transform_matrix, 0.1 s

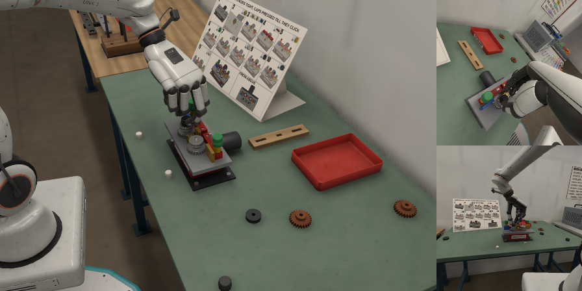R 473 204 136, -2 0 -100, 60 -80 -1, 27, tips 21 42 177, 34 91 178, 8 91 178, -14 57 94, -30 55 85. Base. Camera 358 -676 755, 17 75 -64, 98 -22 0
matrix: 0.802 0.597 -0.016 0.473 0.597 -0.803 -0.002 0.204 -0.014 -0.008 -1.000 0.136; gripper: 0.027; thumb: 0.021 0.042 0.177; index: 0.034 0.091 0.178; middle: 0.008 0.091 0.178; ring: -0.014 0.057 0.094; little: -0.030 0.055 0.085
base: 0.000 0.000 0.000

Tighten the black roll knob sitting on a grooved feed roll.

matrix: 0.483 0.876 -0.005 0.471 0.876 -0.483 -0.001 0.204 -0.003 -0.004 -1.000 0.137; little: -0.030 0.056 0.084
